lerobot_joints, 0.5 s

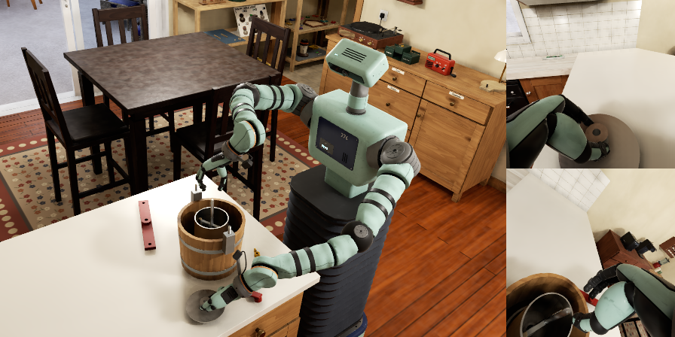R joints 110 23 -81 61 111 -118 136, 589 -8 287, 2 3 -100, 79 -61 0, 33, tips 13 17 104, 20 62 105, 6 62 105. L joints 61 31 -50 46 74 -34 60, 713 165 33, 20 -61 -77, -95 -31 0, 15, tips 14 -19 105, 12 -56 106, 6 -37 53. Torso joints 323. Base. Camera 1201 908 1087, -53 -64 -55, -80 60 7
{"right_j1.pos": 110.0, "right_j2.pos": 22.7, "right_j3.pos": -80.5, "right_j4.pos": 60.9, "right_j5.pos": 111.3, "right_j6.pos": -117.7, "right_j7.pos": 136.0, "right_grip.pos": 41, "right_thumb_x.pos": 12.9, "right_thumb_y.pos": 16.8, "right_thumb_z.pos": 104.2, "right_index_x.pos": 19.9, "right_index_y.pos": 62.5, "right_index_z.pos": 105.3, "right_middle_x.pos": 5.5, "right_middle_y.pos": 62.4, "right_middle_z.pos": 105.5, "left_j1.pos": 61.1, "left_j2.pos": 31.5, "left_j3.pos": -50.3, "left_j4.pos": 46.0, "left_j5.pos": 74.5, "left_j6.pos": -34.1, "left_j7.pos": 60.2, "left_grip.pos": 19, "left_thumb_x.pos": 14.2, "left_thumb_y.pos": -19.1, "left_thumb_z.pos": 104.6, "left_index_x.pos": 12.3, "left_index_y.pos": -56.3, "left_index_z.pos": 105.6, "left_middle_x.pos": 5.7, "left_middle_y.pos": -37.3, "left_middle_z.pos": 53.0, "t1.pos": 323.1, "forward.pos": 0.0, "left.pos": 0.0, "turn_left.pos": 0.0}

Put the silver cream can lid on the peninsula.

{"right_j1.pos": 110.2, "right_j2.pos": 21.3, "right_j3.pos": -80.6, "right_j4.pos": 59.2, "right_j5.pos": 111.1, "right_j6.pos": -117.8, "right_j7.pos": 135.5, "right_grip.pos": 41, "right_thumb_x.pos": 13.0, "right_thumb_y.pos": 16.6, "right_thumb_z.pos": 104.2, "right_index_x.pos": 19.2, "right_index_y.pos": 62.2, "right_index_z.pos": 105.5, "right_middle_x.pos": 5.5, "right_middle_y.pos": 62.4, "right_middle_z.pos": 105.9, "left_j1.pos": 60.8, "left_j2.pos": 30.9, "left_j3.pos": -50.2, "left_j4.pos": 45.0, "left_j5.pos": 74.7, "left_j6.pos": -33.3, "left_j7.pos": 59.0, "left_grip.pos": 1, "left_thumb_x.pos": 14.2, "left_thumb_y.pos": -33.1, "left_thumb_z.pos": 100.6, "left_index_x.pos": 15.1, "left_index_y.pos": -43.0, "left_index_z.pos": 101.3, "left_middle_x.pos": 5.7, "left_middle_y.pos": -37.3, "left_middle_z.pos": 53.0, "t1.pos": 323.1, "forward.pos": 0.1, "left.pos": 0.1, "turn_left.pos": 0.0}
